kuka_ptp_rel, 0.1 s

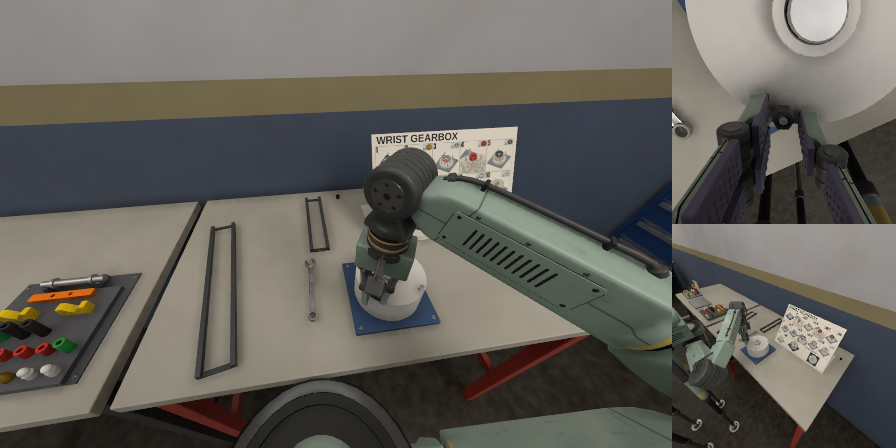R joints 101 102 -59 140 122 -100 74, 461 -121 96, 0 0 -100, -49 -87 0, 20. Torso joints 612. Base. Head -8 42. Camera 239 -12 488, 73 -10 -67, -14 -99 0

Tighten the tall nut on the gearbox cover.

PTP_REL {A1 0.37, A2 0.16, A3 -0.14, A4 -0.03, A5 0.06, A6 0.26, A7 -13.11}
